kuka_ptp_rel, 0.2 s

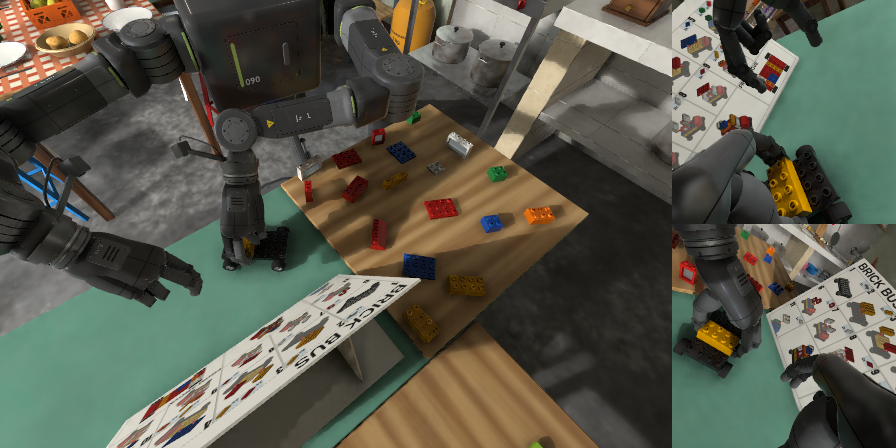R joints 90 68 -68 92 108 -74 -34, 511 -330 111, 0 0 -100, 54 84 0, 83, tips 15 -2 124, 24 96 126, 6 96 125, -10 40 66, -21 39 60. L joints 96 -6 -89 91 53 -79 72, 450 -193 42, 2 1 -100, -89 46 -1, 57, tips 15 -10 124, 24 -82 125, 6 -82 125, -10 -43 56, -22 -42 51. Torso joints 204. Base. Camera 814 -164 592, -49 23 -84, 43 90 -1

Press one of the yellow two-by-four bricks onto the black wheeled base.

R: PTP_REL {A1 0.01, A2 0.10, A3 0.02, A4 0.23, A5 -0.02, A6 0.03, A7 0.13}
R: GRIP(83.8)
L: PTP_REL {A1 0.60, A2 0.16, A3 0.70, A4 0.52, A5 0.23, A6 -0.60, A7 -0.02}
L: GRIP(42.3)
